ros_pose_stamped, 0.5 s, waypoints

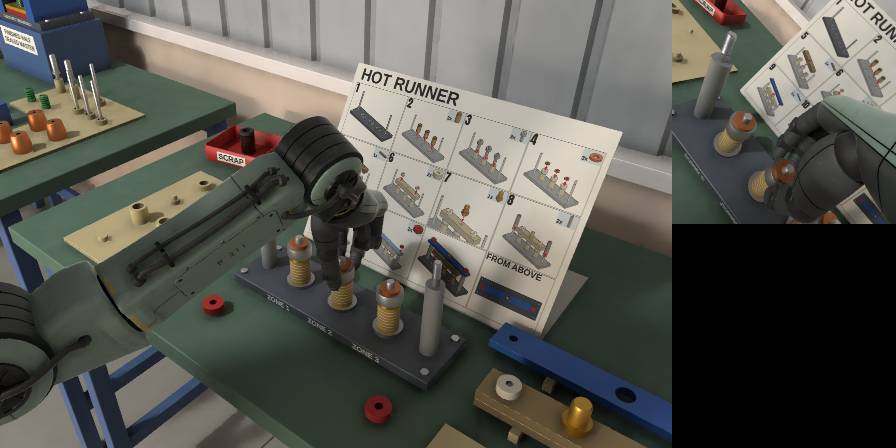R 478 237 83, 0 0 -100, 52 85 0, 31, tips 20 30 149, 32 80 150, 8 80 149, -13 51 67. Base. Camera 341 -407 597, 16 81 -56, 98 -20 -1
pose: {position: {x: 0.4783, y: 0.2374, z: 0.0831}, orientation: {x: -0.271, y: -0.963, z: -0.001, w: 0.001}}
gripper: {position: 0.0306}
thumb: {thumb_x: 0.0197, thumb_y: 0.0303, thumb_z: 0.1485}
index: {index_x: 0.0319, index_y: 0.0798, index_z: 0.1500}
middle: {middle_x: 0.0080, middle_y: 0.0801, middle_z: 0.1495}
ring: {ring_x: -0.0133, ring_y: 0.0512, ring_z: 0.0672}
base: {forward: 0.0000, left: 0.0000, turn_left: 0.000}

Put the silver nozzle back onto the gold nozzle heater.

pose: {position: {x: 0.4788, y: 0.2358, z: 0.1028}, orientation: {x: -0.267, y: -0.964, z: -0.001, w: 0.001}}
gripper: {position: 0.0559}
thumb: {thumb_x: 0.0196, thumb_y: 0.0180, thumb_z: 0.1482}
index: {index_x: 0.0309, index_y: 0.0940, index_z: 0.1500}
middle: {middle_x: 0.0080, middle_y: 0.0955, middle_z: 0.1496}
ring: {ring_x: -0.0133, ring_y: 0.0493, ring_z: 0.0747}
base: {forward: 0.0002, left: 0.0000, turn_left: 0.001}
